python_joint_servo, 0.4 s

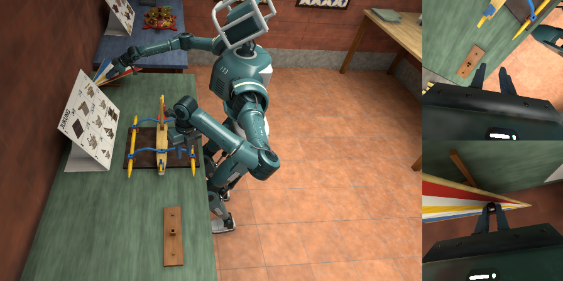R joints 65 49 -72 68 -123 37 25, 692 -373 102, 74 3 -67, -4 100 0, 16. L joints 105 92 -80 124 -76 111 -30, 300 399 281, 0 0 -100, -90 -44 0, 30. Torso joints 398. Base. Camera 351 1112 1062, -14 -70 -70, -99 11 9
right.servo_j([1.130, 0.857, -1.259, 1.192, -2.152, 0.647, 0.445])
right.gripper.move(0.016)
left.servo_j([1.834, 1.606, -1.401, 2.157, -1.327, 1.932, -0.521])
left.gripper.move(0.030)
torso.move(0.398)
base.move(0.000, 0.000, 0.000)

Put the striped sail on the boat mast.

right.servo_j([1.143, 0.921, -1.259, 1.299, -2.161, 0.692, 0.439])
right.gripper.move(0.000)
left.servo_j([1.835, 1.607, -1.400, 2.158, -1.327, 1.932, -0.521])
